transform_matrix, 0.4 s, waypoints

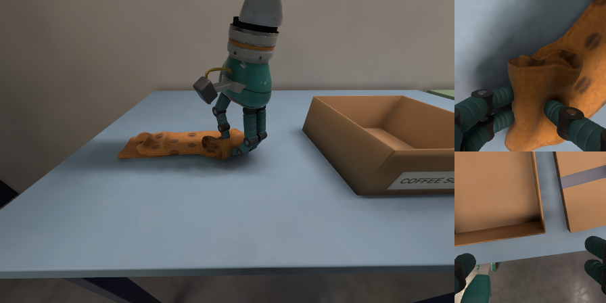R 398 -328 192, -1 0 -100, 7 -100 0, 100, tips 0 -59 146, 12 57 147, -12 58 147. L 442 40 24, 12 14 -98, 64 75 18, 26, tips 0 21 145, 12 -22 147, -12 -22 147. Base. Head 9 37. Camera 189 13 189, 79 12 -61, 15 -99 0
right matrix: 0.998 0.065 -0.006 0.398 0.065 -0.998 0.003 -0.328 -0.006 -0.004 -1.000 0.192; gripper: 0.100; thumb: 0.000 -0.059 0.146; index: 0.012 0.057 0.147; middle: -0.012 0.058 0.147
left matrix: -0.759 0.640 0.120 0.442 0.651 0.747 0.138 0.040 -0.001 0.183 -0.983 0.024; gripper: 0.026; thumb: 0.000 0.021 0.145; index: 0.012 -0.022 0.147; middle: -0.012 -0.022 0.147
base: 0.000 0.000 0.000
head: 0.150 0.650

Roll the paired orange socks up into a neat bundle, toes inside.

right matrix: 0.998 0.065 -0.006 0.398 0.065 -0.998 0.003 -0.328 -0.006 -0.003 -1.000 0.192; index: 0.012 0.058 0.147
left matrix: -0.760 0.640 0.117 0.448 0.650 0.747 0.137 0.046 0.000 0.180 -0.984 0.024; gripper: 0.012; thumb: 0.000 0.015 0.146; index: 0.012 -0.014 0.147; middle: -0.012 -0.013 0.147
